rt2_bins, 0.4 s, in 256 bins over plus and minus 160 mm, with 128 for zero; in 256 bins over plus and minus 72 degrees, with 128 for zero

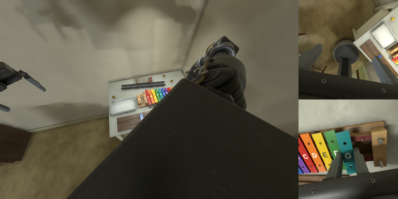R 251 -716 67, 13 18 -98, -56 -80 -22, 24. L 589 102 503, 0 0 -100, 0 -100 0, 110. Base. Head -49 57. Camera 96 -53 817, 36 -41 -84, -75 -66 0

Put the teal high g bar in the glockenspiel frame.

0 128 128 127 128 128 128 254 128 128 128 128 128 128 0 128 128 128 128 128
